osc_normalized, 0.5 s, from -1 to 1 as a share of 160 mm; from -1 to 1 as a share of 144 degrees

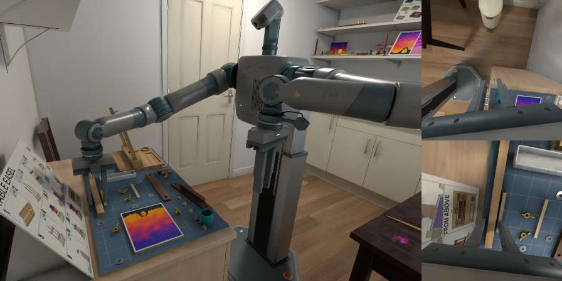R 770 -57 834, 0 0 -100, -100 -1 0, 39. L 394 379 1016, 0 -1 -100, 97 26 0, 30. Base. Camera 827 788 1324, -51 -80 -31, -85 52 5

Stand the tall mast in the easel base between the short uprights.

[0.000, 0.004, -0.009, 0.000, 0.000, 0.000, 0.39, 0.000, 0.000, 0.000, 0.000, 0.000, 0.000, 0.54, 0.000, 0.000, 0.000]
